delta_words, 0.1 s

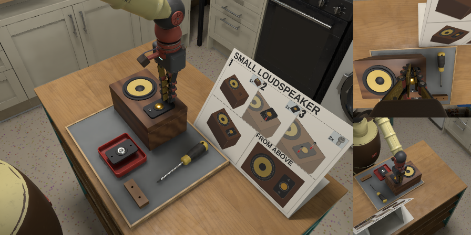R -22 644 680, 0 100 0, 60 0 -80, 7. Camera 803, 0 74 67, 100 0 0

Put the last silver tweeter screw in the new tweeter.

R down 2 tipaway 0 close 7
